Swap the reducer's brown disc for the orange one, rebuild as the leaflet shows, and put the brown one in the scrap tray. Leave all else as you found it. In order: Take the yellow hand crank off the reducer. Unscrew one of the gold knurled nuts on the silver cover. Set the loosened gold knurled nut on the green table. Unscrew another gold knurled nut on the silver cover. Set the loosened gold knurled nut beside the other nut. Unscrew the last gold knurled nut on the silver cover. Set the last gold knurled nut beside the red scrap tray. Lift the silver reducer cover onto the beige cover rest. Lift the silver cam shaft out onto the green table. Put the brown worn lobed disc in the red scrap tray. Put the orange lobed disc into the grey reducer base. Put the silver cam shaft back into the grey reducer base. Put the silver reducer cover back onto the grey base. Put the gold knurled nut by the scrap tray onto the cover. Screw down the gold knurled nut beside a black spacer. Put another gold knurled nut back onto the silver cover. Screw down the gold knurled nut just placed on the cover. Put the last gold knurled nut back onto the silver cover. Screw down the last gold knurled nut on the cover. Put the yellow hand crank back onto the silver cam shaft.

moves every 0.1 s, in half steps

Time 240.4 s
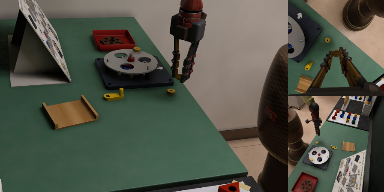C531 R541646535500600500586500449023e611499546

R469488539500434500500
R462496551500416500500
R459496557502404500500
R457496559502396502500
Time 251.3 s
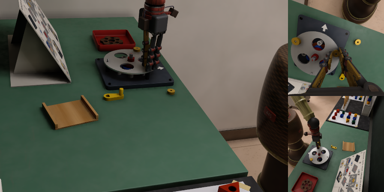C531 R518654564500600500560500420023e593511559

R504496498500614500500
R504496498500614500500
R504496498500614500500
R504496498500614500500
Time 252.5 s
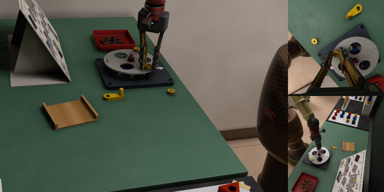C531 R518655564500600500406500535023e593511559

R502494496500614500500
R502494498500614500515
R502494498500614500511
R502494498500606500500
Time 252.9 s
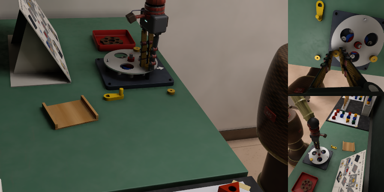C531 R518655564500600500461500592023e593511559

R502496498500568500500
R502496498500520500500
R502496498500460500500
R502498498500412500500
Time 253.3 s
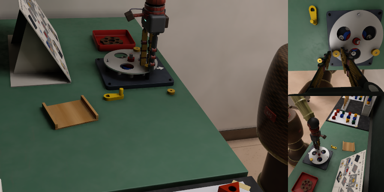C531 R518654563500600500461500592034e593511559

R502498498500390500500
R502496500500386500500
R502496500500386500500
R504496500500386500500
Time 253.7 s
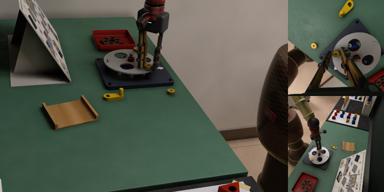C531 R518655564500600500406500535034e593511559

R504496498500386500500
R502496498500386500500
R502496500500386500500
R502498500500386500500
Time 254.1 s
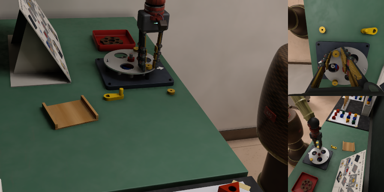C531 R518654564500600500411500455034e593511559

R502496500500386500500
R502496498500386500500
R502496498500386500500
R504498498500386500500
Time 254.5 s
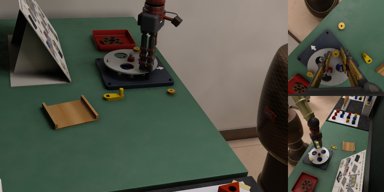C531 R518654563500600500463500407034e593511559

R504498500500386500500
R502496500500386500500
R502496500500386500500
R502496498500386500500
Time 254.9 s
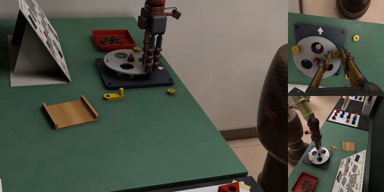C531 R518654564500600500543500410034e593511559

R502496498500386500500
R502496498500386500500
R502496500500386500500
R502498500500386502500
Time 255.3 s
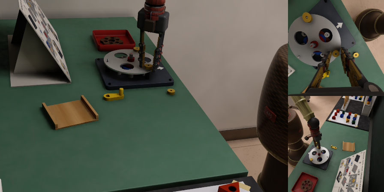C531 R518654564500600500598500480034e593511559

R502496500500386502500
R504496498500386500500
R502496498502386500500
R502498498500386500481
